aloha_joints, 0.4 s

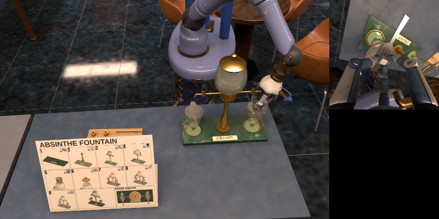R joints -56 38 -8 96 -10 57 135, 391 311 176, 6 -28 -96, 18 -94 29, 17, tips 0 -16 146, 14 8 146, -15 9 146. Torso joints 589. Base. Camera 1267 106 1065, -66 -15 -74, -17 98 -5
[-0.984, 0.666, -0.145, 1.669, -0.168, 0.998, 2.353, 0.12, 0.000, -0.016, 0.146, 0.014, 0.008, 0.146, -0.015, 0.009, 0.146, 0.589, 0.000, 0.000, 0.000]

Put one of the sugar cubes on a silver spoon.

[-0.984, 0.671, -0.145, 1.670, -0.168, 0.992, 2.353, 0.01, 0.000, -0.015, 0.145, 0.010, 0.006, 0.145, -0.011, 0.007, 0.144, 0.589, 0.000, 0.000, 0.000]
